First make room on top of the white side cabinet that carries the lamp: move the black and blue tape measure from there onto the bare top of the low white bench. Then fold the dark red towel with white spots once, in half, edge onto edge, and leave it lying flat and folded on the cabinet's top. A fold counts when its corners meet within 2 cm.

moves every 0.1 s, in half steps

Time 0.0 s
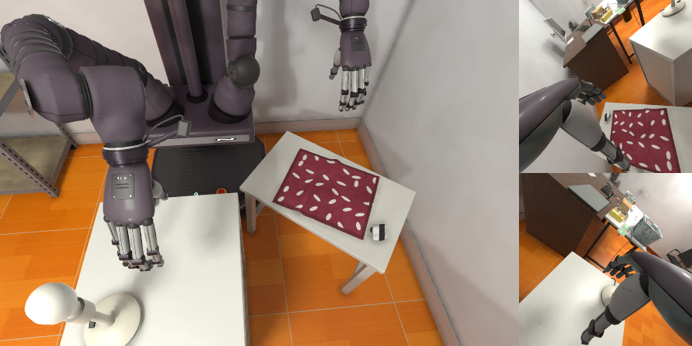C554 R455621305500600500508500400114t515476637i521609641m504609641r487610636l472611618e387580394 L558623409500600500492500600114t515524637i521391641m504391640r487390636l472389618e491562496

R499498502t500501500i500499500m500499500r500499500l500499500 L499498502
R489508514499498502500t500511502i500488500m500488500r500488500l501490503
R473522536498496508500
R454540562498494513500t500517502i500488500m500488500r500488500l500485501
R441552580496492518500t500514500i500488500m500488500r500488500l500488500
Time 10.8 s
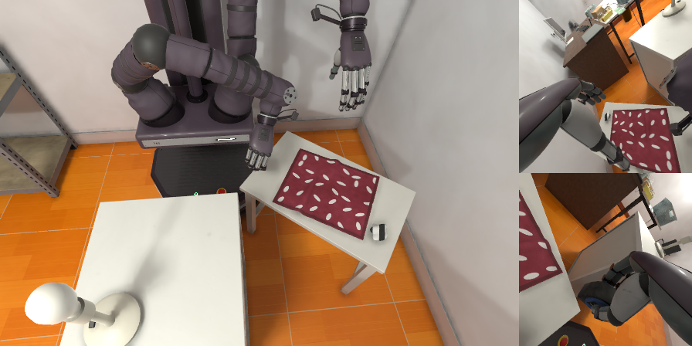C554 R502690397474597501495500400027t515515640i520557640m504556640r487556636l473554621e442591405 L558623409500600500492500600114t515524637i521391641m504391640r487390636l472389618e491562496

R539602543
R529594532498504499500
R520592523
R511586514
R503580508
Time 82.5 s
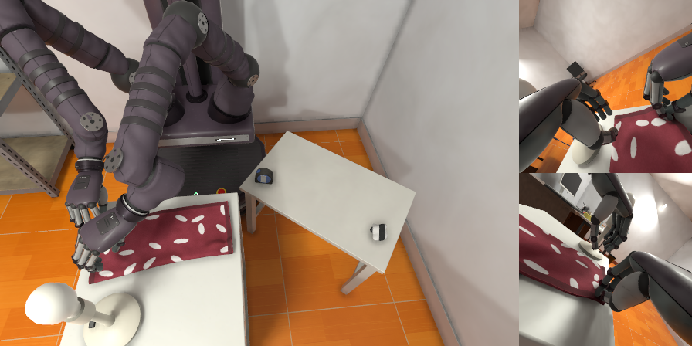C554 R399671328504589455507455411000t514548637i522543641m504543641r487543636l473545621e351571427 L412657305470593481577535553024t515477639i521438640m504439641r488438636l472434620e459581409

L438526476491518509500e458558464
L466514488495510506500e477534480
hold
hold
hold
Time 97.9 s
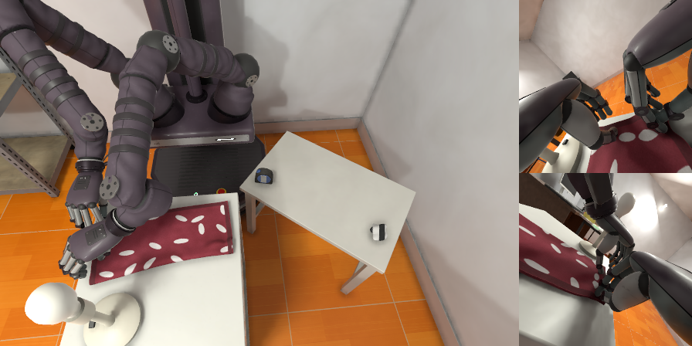C554 R399671328504589455507455411000t514548637i522543641m504543641r487543636l473545621e351571426 L400668304464591480579541545024t515477639i521438640m504439641r488438636l472434620e441594408

L504498491
hold
L503498499
hold
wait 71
L502476501
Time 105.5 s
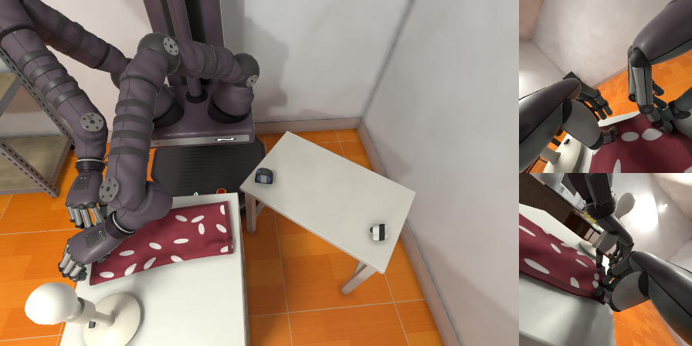C554 R399671328504589455507455411000t514548637i522543641m504543641r487543636l473545621e351571426 L401668303464591480579541545024t515477639i521438640m504439641r488438636l472434620e442595406

R501496503 L505456503
R501484503 L514440507501496498500
R501470503499498502500 L530438512502492496500
R500460500503488504500 L550444520505488494500
R497456501505474507500 L570448525506482492500
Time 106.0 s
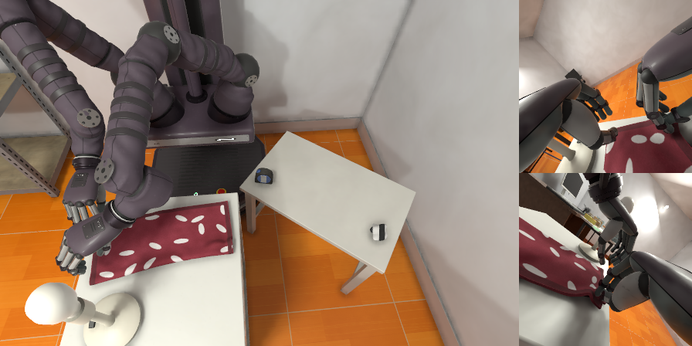C554 R399668328504589455508455411000t514548637i522543641m504543641r487543636l473545621e353569429 L404658304466592480578539548024t515477639i521438640m504439641r488438636l472434620e442590410

R495462502508462511500 L591450533510478489500
R494470504510456512500 L609448537511474487500
R494476504512452512500 L620446541511470486500
R494480504512450512500 L626446544513470486500
R495482502511450514500t501490503i499502500m500503500r500504500l500504500 L627446546513468486500
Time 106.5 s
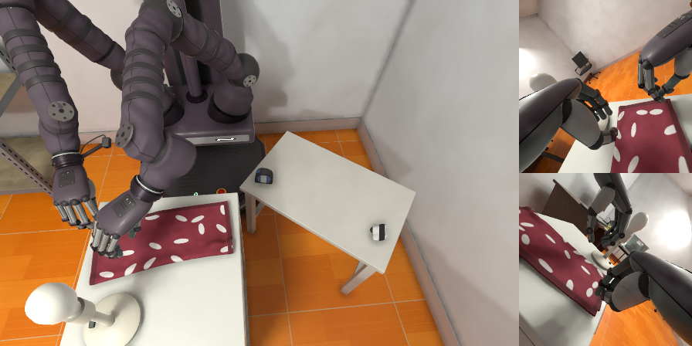C554 R399662328509593463536463415000t514548637i522543641m504543641r487543636l473545621e358565437 L425649311477595481572530563024t515477639i521438640m504439641r488438636l472434620e444581420

R496484505511450514500t500489502i500503500 L628450547513466486500
R496486505511450514500r500503500 L629456550512464488500
R496486505512450512500t499491501i500500499m499503500 L630466552512460490500
R494488504512452512500t499496501i500498499m499502501 L632472558510458494500
R495488502512452512500t499495501 L631480560510456494500e492484543
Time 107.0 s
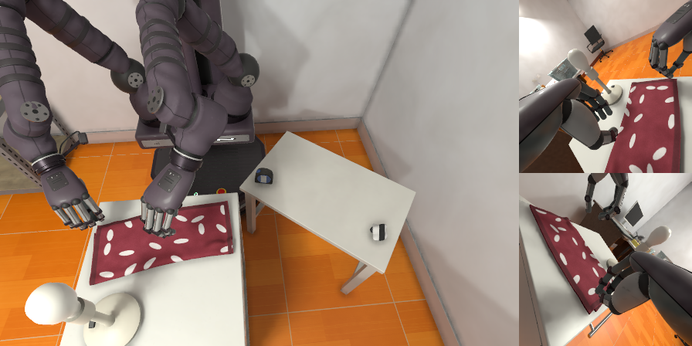C554 R398660329511596475568475431000t514545636i523547642m503543640r487546636l473549621e356566435 L453641321489598485553519583024t515477639i521438640m504439641r488438636l472434620e445575430

R496488503512452512500t499495501e485516466 L632482562509454495500e489490537
R496488503512450512500 L632484562509454495500e485496531
R496488503511450514500i500499500 L632484562509454495500e487500522
R496488503511450514500t499495501m500503501 L632486562509454495500e489502514
R497488501511450514500i500500501 L630486561511454496500e488506505
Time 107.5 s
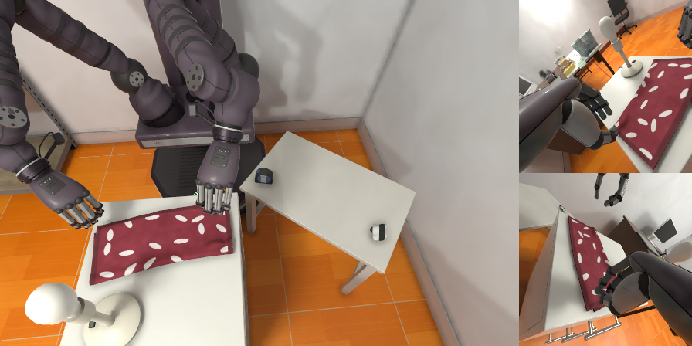C554 R397658330509599487589486456000t514544636i523547642m503543640r487546636l473549621e353570428 L479638332496599488526513596024t515477639i521438640m504439641r488438636l472434620e444573437

R497488501512452512500t498495501i500501500 L623486558509456495500e490508497
R499488502514452513500 L591490542508468497500
R498488504514452513500t498495501
R498488504511450514500
R498490504511452514500 L507498504501498498500
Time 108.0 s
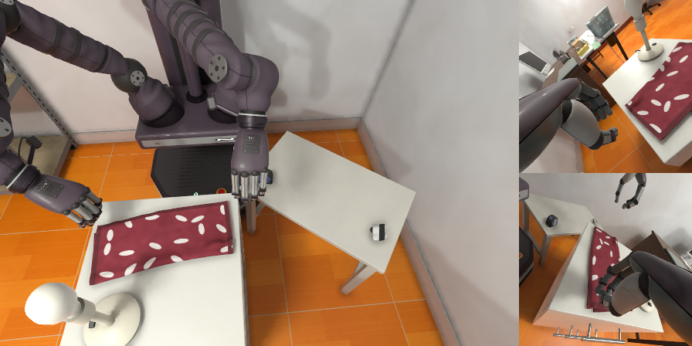C554 R396656331503600497599496487000t515544635i524548642m503543639r487546636l473549621e350576419 L493637338499600491509509599024t515477639i521438640m504439641r488438636l472434620e443574437

R499492502508464511500
Rt498495501
hold
R501498503 L501498503
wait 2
Rt501497501i501505502m499504502
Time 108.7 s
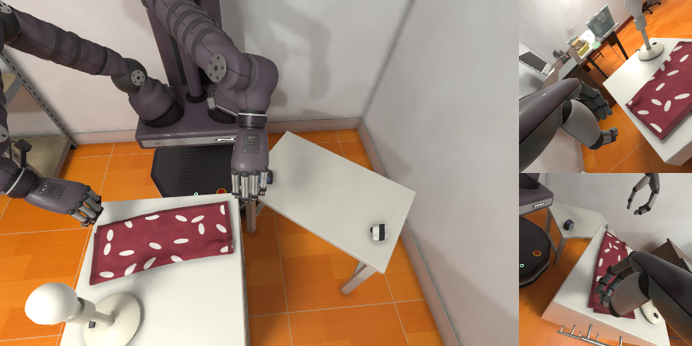C554 R396656331500600500600500499000t515543635i524548642m503543639r487546636l473549621e350579414 L493637338499600491509509599024t515477639i521438640m504439641r488438636l472434620e442574437

Rt525509497i505531507m498517508r499507503l500501500
Rt547526485i509570498m497564513r495537509l498512504
Rt551547468i509594474m499602494r494573503l492547501
Rt529557455i502577464m502599474r494595480l489568490
Rt499551458i498543470m504559469r499572472l489569474
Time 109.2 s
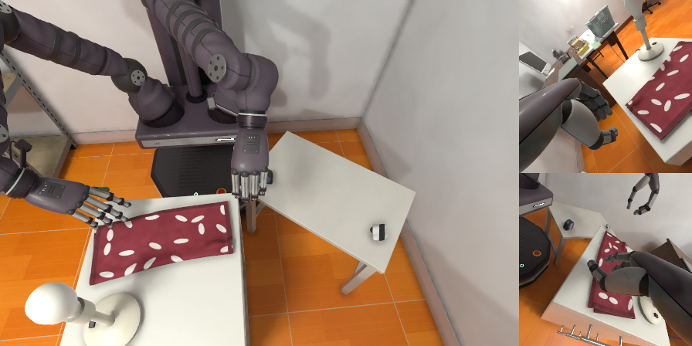C554 R396656331500600500600500499044t571585607i534644625m501644641r481618640l465593623e350579414 L493637338499600491509509599024t515477639i521438640m504439641r488438636l472434620e442574437

Rt489533472i494514487m503522481r502538476l493542474
Rt495513488i496502498m501506494l497517485
Rt496500504i499493507m500472516r502490508l499503497
Rt496487516i502483516m501404514r503438524l503471518
Rt485478521i502470523m501371467r507384494l512417513
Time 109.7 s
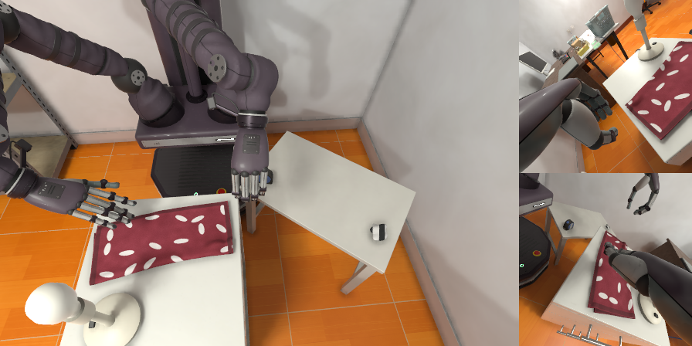C554 R396656331500600500600500499020t561615584i529654617m504647638r483649623l459633599e350579414 L493637338499600491509509599024t515477639i521438640m504439641r488438636l472434620e442574437

Rt476476519i501469520m501405423r508391442l519399470
Rt478486511i500479511m501464429r508438426l515430441
Rt488497502i499489504l508476450
Rt497498499m501501492l502499481
Rt500498499l501501493
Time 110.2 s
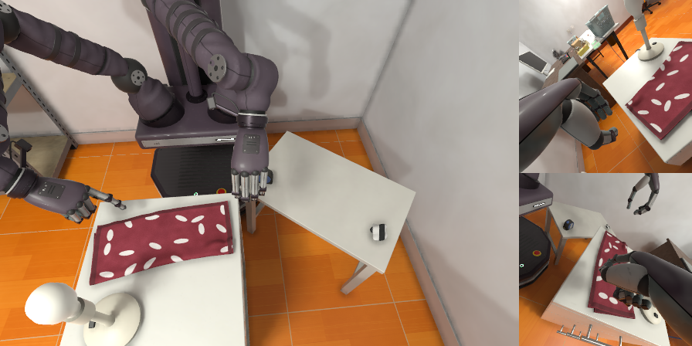C554 R396656331500600500600500499000t536593605i529618640m506531568r492528567l478528561e350579414 L493637338499600491509509599024t515477639i521438640m504439641r488438636l472434620e442574437

R487504498500506496500t499497500r500500497l500502495 L487500496497506501500
R459514493498518490500t499497501l500502496 L459504484497516501500
R431526486497528483500r500500497 L427506471495526502500
R412534484495536478500r500500497 L405508462494536504500e508496502
R409538482496538476500r499502497 L392510456491540505500e509496495
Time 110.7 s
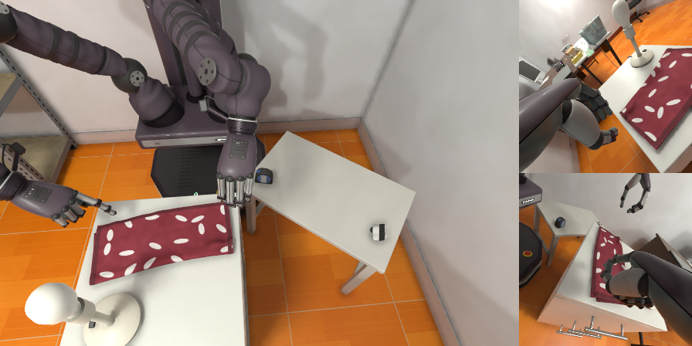C554 R388659330507600499599493488000t535588605i529618640m506531567r492528563l478531556e346579416 L484638334498599490520511597024t515477639i521438640m504439641r488438636l472434620e443573437

R410540483496538476500 L387512454491542505500
R420540486496534480500 L385510453491542505500
R436542489496526485500 L385512453491542505500
R459544493498518490500 L384514455491542505500
R477548498 L384516455490542506500e507510468
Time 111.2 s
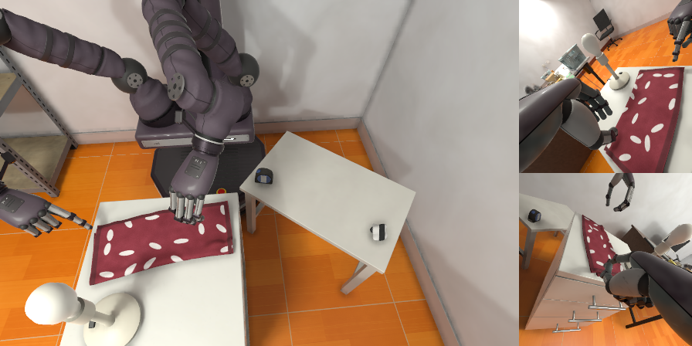C554 R374667327519598493593480468000t535588605i529618640m506531567r491530561l479531556e339583419 L461640325492599486546516587024t515477639i521438640m504439641r488438636l472434620e445573434

R491542500 L386522455490540506500
L385526457489538508500
R501512503 L387532458489534508500
L388536461488532510500
R501500503 L390542462488528510500
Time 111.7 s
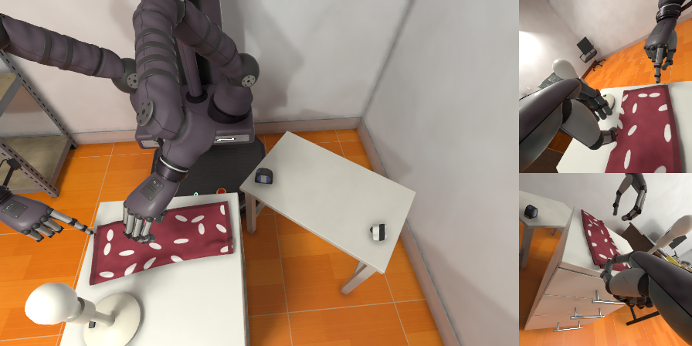C554 R372673326520598493592479466000t535588605i529618640m506531567r491530561l479531556e337585418 L440645318485597484564523573024t515477639i521438640m504439641r488438636l472434620e445576427

L391548463490526511500
L393552463489524513500
L395554464489524513500
L395554464489524513500
L395554464489524513500
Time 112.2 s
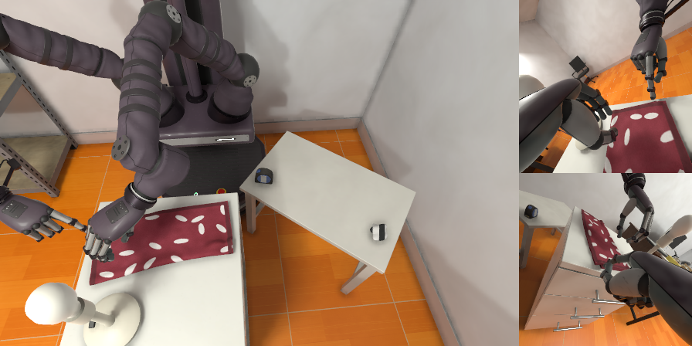C554 R372673326520598493592479466000t535588605i529618640m506531567r491530561l479531556e337585418 L418655310475595481574532559024t515477639i521438640m504439641r488438636l472434620e444584417

L400550467489524513500
L410546470490520511500
L431534477494516508500
L458520486
hold
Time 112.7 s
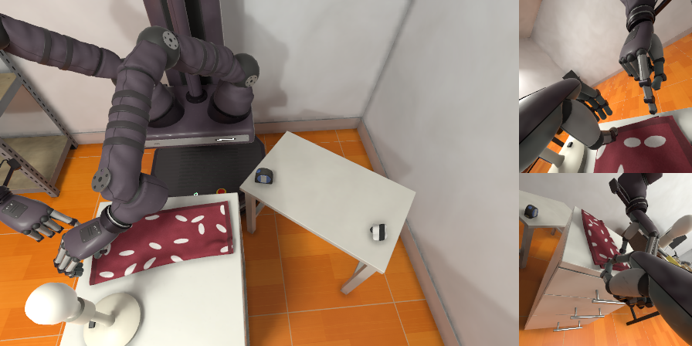C554 R372673326520598493592479466000t535588605i529618640m506531567r491530561l479531556e337585418 L399664304466592481580540546024t515477639i521438640m504439641r488438636l472434620e442593408

hold
hold
L501498503499500502500
hold
hold
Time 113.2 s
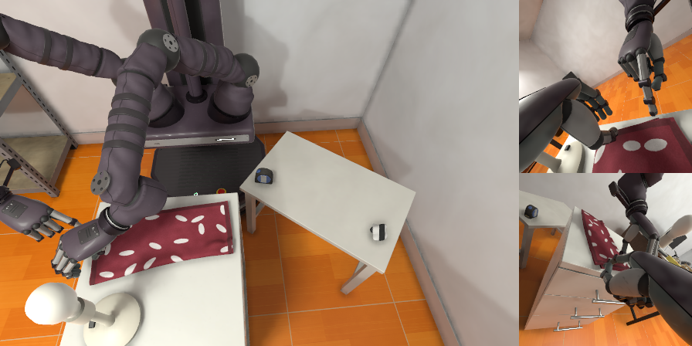C554 R372673327520598493592479466000t535588605i529618640m506531567r491530561l479531556e337585418 L398664304465591480580540545024t515477639i521438640m504439641r488438636l472434620e442594408

hold
R503502499 L502502501
R504508497 L502506501
R504512497 L502510501
R503512499 L502512501
R502508501 L501512503
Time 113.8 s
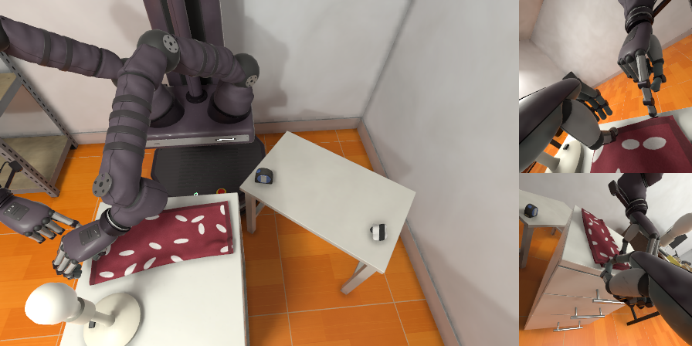C554 R373674326520598493592479466000t535588605i529618640m506531567r491530561l479531556e337586417 L398666304464591480579541545024t515477639i521438640m504439641r488438636l472434620e442594408

L502512501
hold
L504502497
L504500493
L504498491
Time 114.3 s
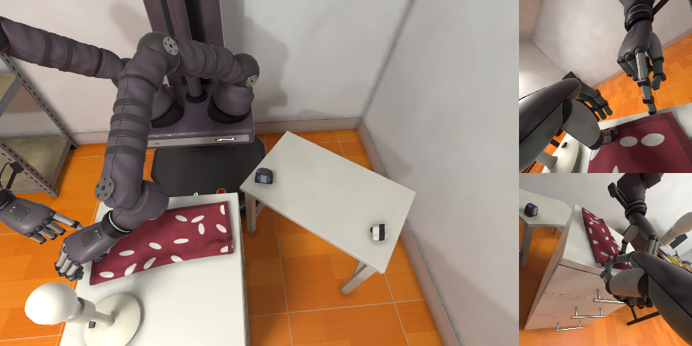C554 R373675326520598493592479466000t535588605i529618640m506531567r491530561l479531556e337587417 L399667304464591480579541545024t515477639i521438640m504439641r488438636l472434620e442595407

L504498491
L504498491
hold
hold
hold
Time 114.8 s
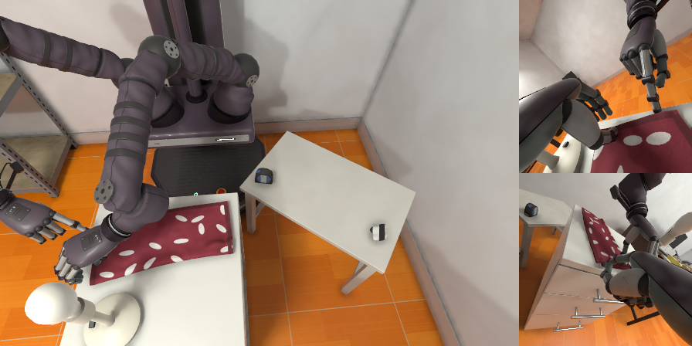C554 R373675326520598493592479466000t535588605i529618640m506531567r491530561l479531556e337587417 L399668302464591480579541545024t515477639i521438640m504439641r488438636l472434620e442596405

hold
L502500501
L502502501
L503502499
L504500497
L504498495t499501500
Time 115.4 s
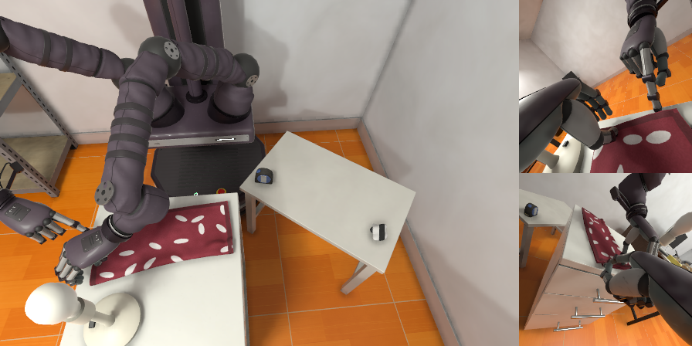C554 R373675326520598493592479466000t535588605i529618640m506531567r491530561l479531556e337587417 L399668301464591480579541545024t516477639i521438640m504439641r488438636l472434620e442596405

L505498494
L504498493
L503498495
L502498496
hold
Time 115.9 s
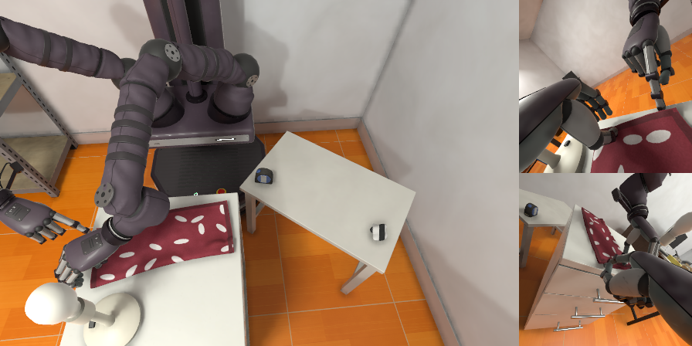C554 R373675326520598493592479466000t535588605i529618640m506531567r491530561l479531556e337587417 L400668300464591480579541545024t515478639i521438640m504439641r488438636l472434620e443597404

hold
hold
R502492501
R502488496
R506488492
R509492487 Lt499501501
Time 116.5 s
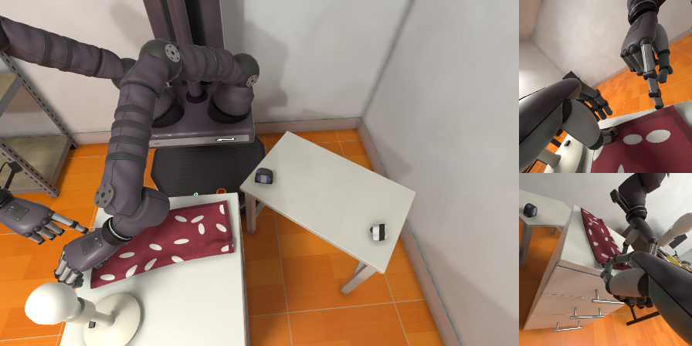C554 R373674325520598493592479466000t535588605i529618640m506531567r491530561l479531556e337587417 L400668300464591480579541545024t515478639i521438640m504439641r488438636l472434620e443597404

R510500489
R505506494
R503510499 Lt500501500
R502510501
R502508501
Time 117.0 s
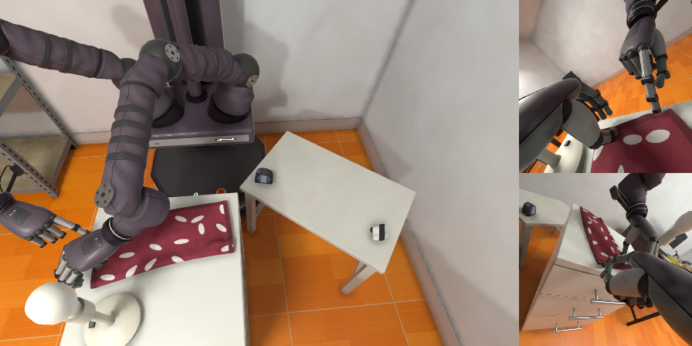C554 R374675324520598493592479466000t535588605i529618640m506531567r491530561l479531556e337588415 L400668300464591480579541545025t515478640i521438640m504439641r488438636l472434620e443597404

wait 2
Ri500499501
hold
Ri500498501
Ri500497501
R499500502
Ri500497501 Lt500500499
R497500501 L503498499
L504498497
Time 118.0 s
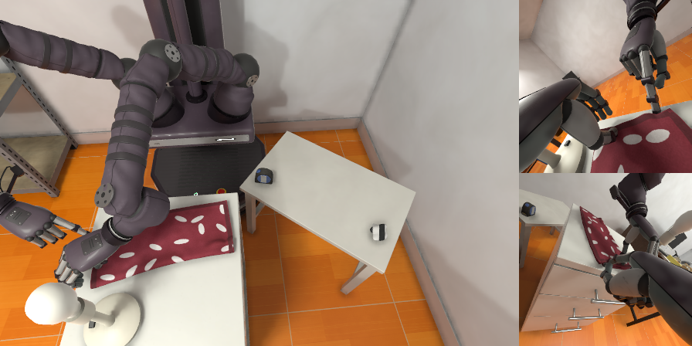C554 R374676324520598493592478466000t535588605i530619640m506531567r491530561l479531556e337588415 L400668300464591480579541545024t515478639i521438640m504439641r488438636l472434620e443598404

Ri500496501 L504498493t500501500
L504498493
L504498493
Ri500496502 L504498495
Ri499496502 L504498497
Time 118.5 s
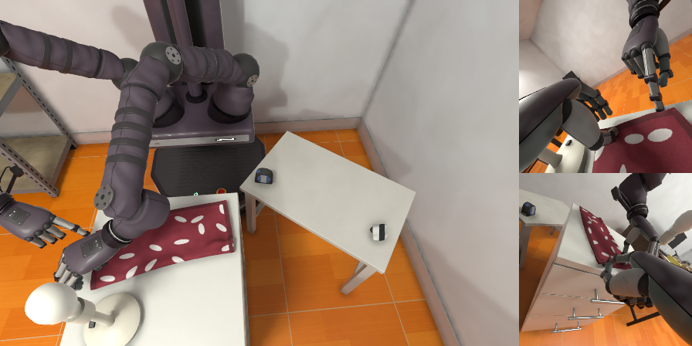C554 R373676324520598493592478466000t535588605i530618640m506531567r491530561l479531556e336588415 L400668298464591480579541545025t515478639i521438640m504439641r488438636l472434620e443599403

hold
Lt499500501
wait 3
R499500502i499495502
R497500501
R496500500
R496500500
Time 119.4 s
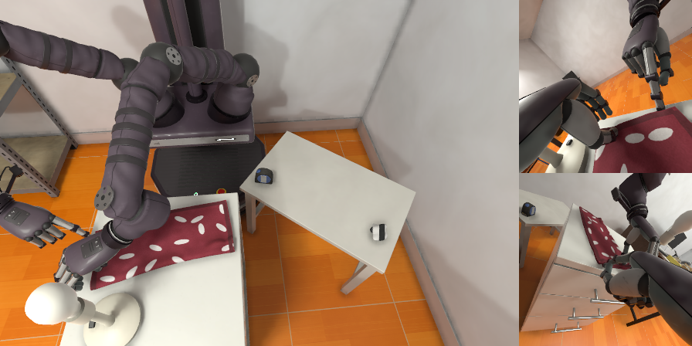C554 R373676324521598493592478466000t535588605i529618640m506531567r491530561l479531556e336588415 L400668298464591480579541545025t515478640i521438640m504439641r488438636l472434620e443599402

hold
Ri499496501
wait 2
Ri500496501 L502500501
R499500502 L503500499
L502500496t499501499
L503500495
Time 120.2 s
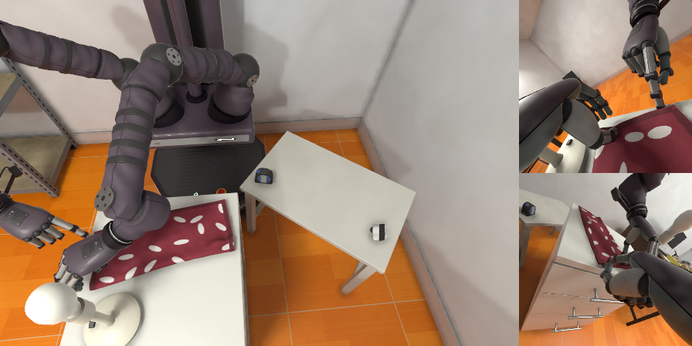C554 R373676323520598493592478466000t535588605i529617640m506531567r491530561l479531556e336589415 L400668298464591480579541545024t515478639i521438640m504439641r488438636l472434620e443599402

L504500493
L505498494
L504498495
L504498497
Lt499501501
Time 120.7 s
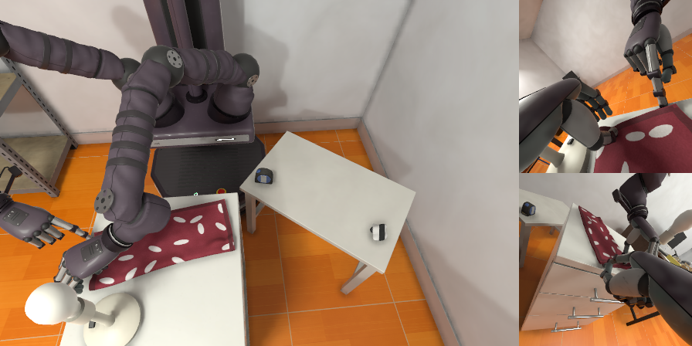C554 R373676323520598493592478466000t535588605i529617640m506531567r491530561l479531556e336589415 L401668297464591480579541545025t515478639i521438640m504439641r488438636l472434620e444600401

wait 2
Ri500497502 L503498499t499500500
L503498495
L504498493
L504500491
L504498493
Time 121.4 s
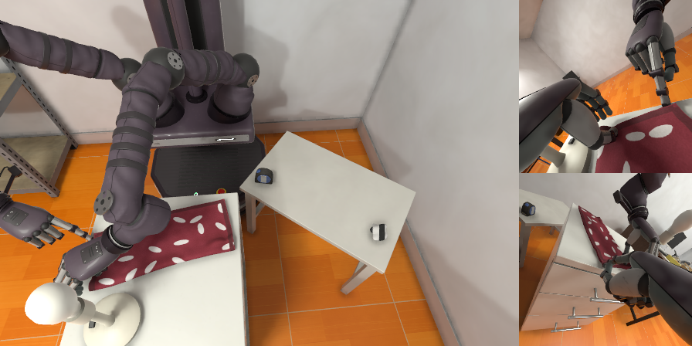C554 R373676323521598493592478466000t535588605i530617641m506531567r491530561l479531556e336589415 L401668295465591480579541545024t515478639i521438640m504439641r488438636l472434620e444601400

Ri500497501 L504498493
hold
Ri500497500
hold
hold
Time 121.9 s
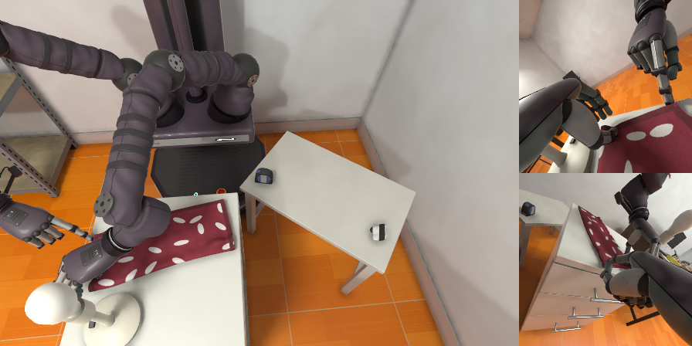C554 R373676323521598493592478466000t535588605i530617640m506531567r491530561l479531556e336589415 L401668294465591480579541545024t515478639i521438640m504439641r488438636l472434620e445601399

L503498499
L504498495
L504500493t499501501
L504498493
hold
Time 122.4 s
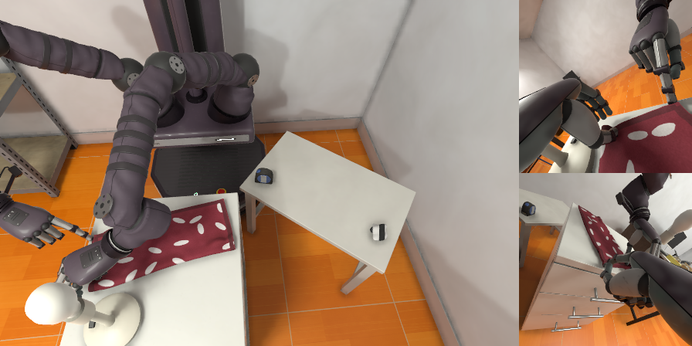C554 R373676323520598493592479466000t535588605i530618640m506531567r491530561l479531556e336589415 L401668293464591480579541545025t515478640i521438640m504439641r488438636l472434620e445602399

L504494497
Ri500496502 L503490499t498501500
L502484501
L501474503t499501499
R501500503 L499466506
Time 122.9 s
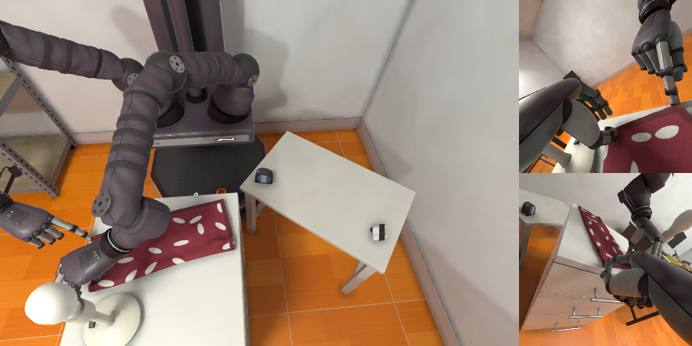C554 R373676323520598493592479466000t535588605i530618640m506531567r491530561l479531556e336589415 L402666293464591480579541545025t514479640i521438640m504439641r488438636l472434620e445602399

L499460511t501499500
L497458514t501499500
L498468513
hold
L500492504
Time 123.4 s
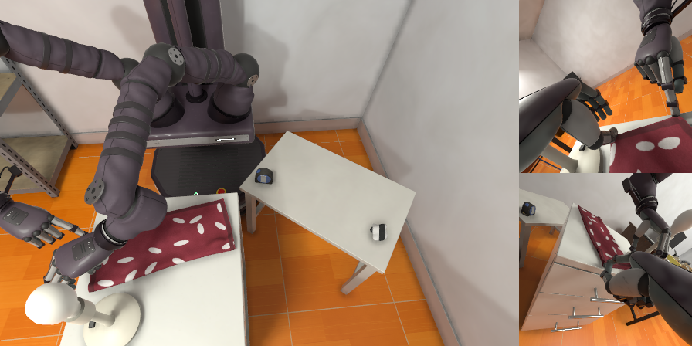C554 R372676323520598493592478466000t535588605i530618640m506531567r491530561l479531556e336589415 L401660295464591480579541545024t515478640i521438640m504439641r488438636l472434620e445599401

hold
hold
R501496503 L528484516502494496500t500512500i500488500m500488500r500488500l500489500
R499492502 L555470529504486493500t500518500i500482500m500483500l500483500
R496488500 L586454542507480490500m500484500r500487500l500487500
R491482500i500496501 L602446552510476489500r500491500l500492500
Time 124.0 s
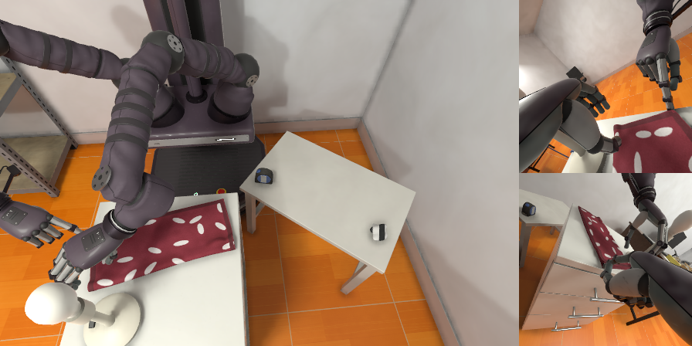C554 R372675323520598493592479466000t535588605i530615641m506531567r491530561l479531556e336588415 L410656298469593480577537551058t515495640i521421640m504422641r488424636l472419621e445593406

R490458502 L611444554511474487500
R496428509500496504500i500501500 L616444559511472487500
R516408517500486509500i500504499 L620446561511472487500
R541402525501476516500 L620450563511472487500
R565410527503466521500i500502499 L621458566512472490500
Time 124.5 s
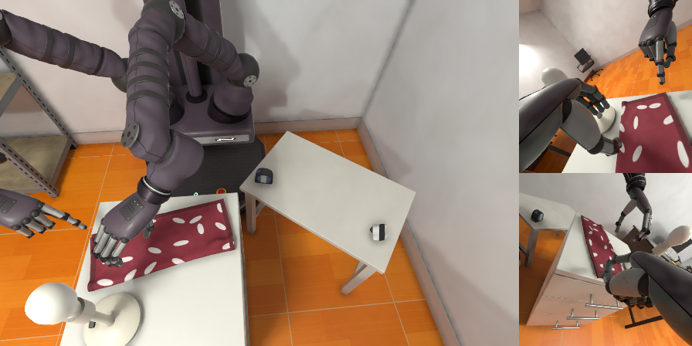C554 R374661326516599495595484473000t535588605i530617641m506531567r491530561l479531556e340583418 L433646309480596481569528567060t515496640i521421640m504420641r488420636l472417621e446581418

R579418530504460524500 L620466568512472490500
R583426530505458527500 L623476571511474492500e505466554
R580434528504460524500 L621484575511474492500
R557450521503470517500 L623490576511474492500
R534470512 L621490577510474494500
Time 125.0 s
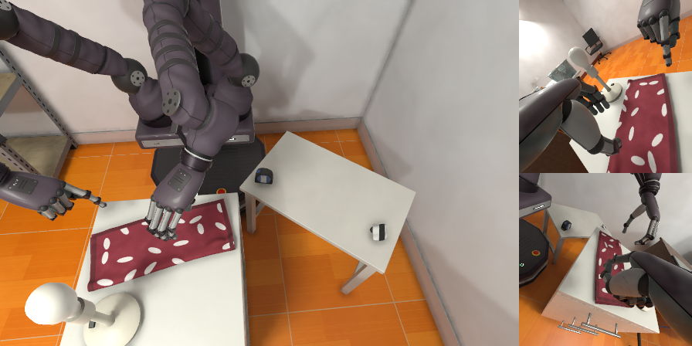C554 R387649330501600500600499497000t535588605i530617640m506531567r491530561l479531556e348578416 L457642322488598484557520580060t515496640i521421640m504420641r488420636l472417621e448574429

L621492577510474494500
R505496503501498503500 L621492577510474494500e508480533
L622494578510474494500e507486528
L621494575510474494500e507488521
L616494572510476494500e509490518
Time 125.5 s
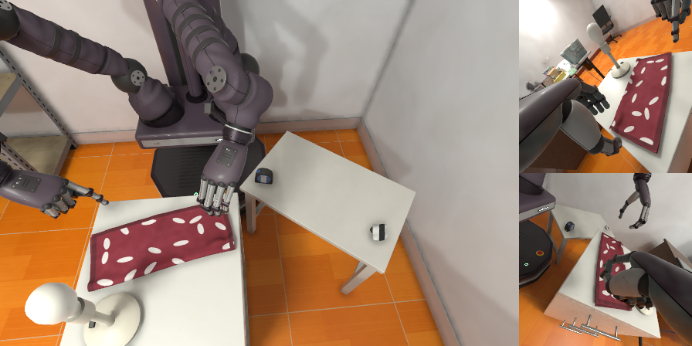C554 R388648331500600500600500499000t535588605i530617640m506531567r491530561l479531556e349578416 L481641336494599489542513590060t515496640i521420640m504420641r488420636l472417621e450569436

L603492566509478495500e510492512
L575494548
hold
L519498511503496499500
L506500505
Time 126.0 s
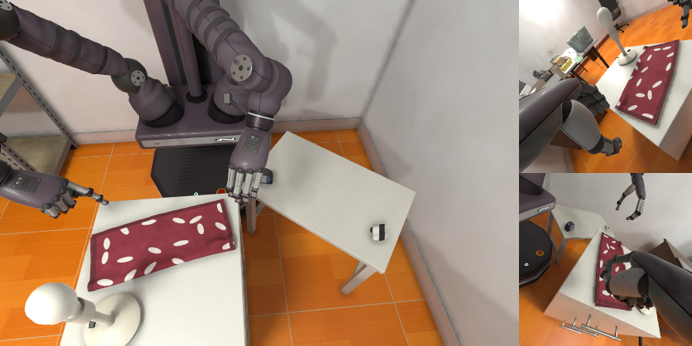C554 R388648331500600500600500499000t535588605i530617640m506531567r491530561l479531556e349578416 L493640343497600491535509593060t515496640i521421640m504420641r488420636l472417621e452568438

hold
hold
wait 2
L528498511495500502500
L558498522489500504500
L591498533484500506500e573468511
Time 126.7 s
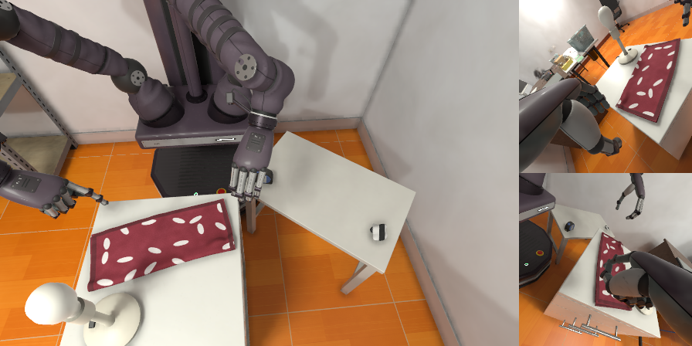C554 R388648331500600500600500499000t535588605i530617640m506531567r491530561l479531556e349578416 L496641344496599490535511593060t515496640i521420640m504420641r488420636l472417621e454567439

L609500540481500506500e590464511
L619504543479500507500e603464512
L623508545476500508500e617466515
L625518545473500509500e631470519
L623526545471500508500e642476523
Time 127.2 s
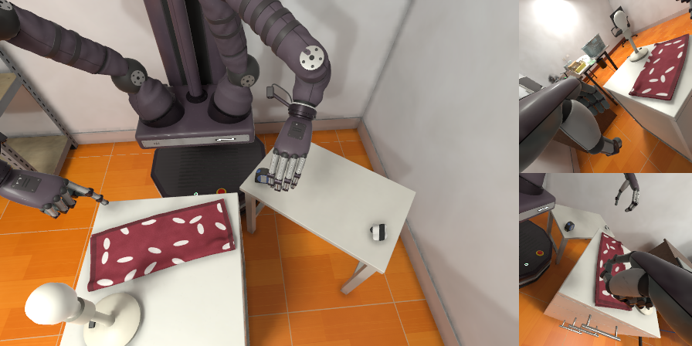C554 R388648331500600500600500499000t535588605i530617640m506531567r491530561l479531556e349578416 L518641350491597476534526591060t515496640i521420640m504420641r488420636l472417621e474560441

L621538544471500510500e659484529
L618546542469500509500
L609548540469500509500e695508571
L598546537471500510500e696524591
L567534526479500507500e649526577
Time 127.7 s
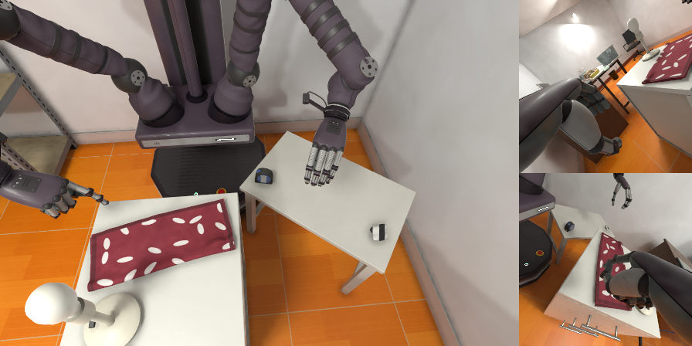C554 R388648331500600500600500499000t535588605i530617640m506531567r491530561l479531556e349577416 L538648355485590459532544584060t515496640i521420640m504420641r488420636l472417621e508559450

Le586520547
hold
L504500502
hold
hold
hold
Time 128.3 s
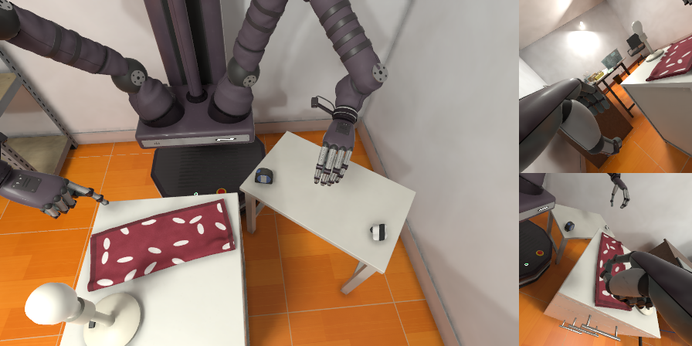C554 R388648331500600500600500499000t535588605i530617640m506531567r491530561l479531556e349577416 L545652357482586453530550581060t515496640i521421640m504420641r488420636l472417621e520561455

Rt500492510i498499500m499499505r500499501
Rt496462531i496496500m499502530r500497516l500496507
Rt488419538i493494501m499531562r499511551l498495534
Rt486412525i493494500m499564564r497548571l493524564
Rt485432505m499574541r497574557l492573557
